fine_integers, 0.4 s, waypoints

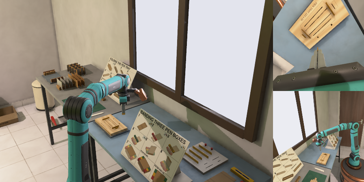R 466 489 128, 0 -1 -100, 26 97 -1, 1. Base. Camera -23 -1205 1115, 29 85 -43, 94 -34 -2
46554,48864,12826,4078,31147,-168,74,0,0,0

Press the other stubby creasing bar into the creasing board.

37126,59480,9299,-3166,31288,-58,47,-1,0,1
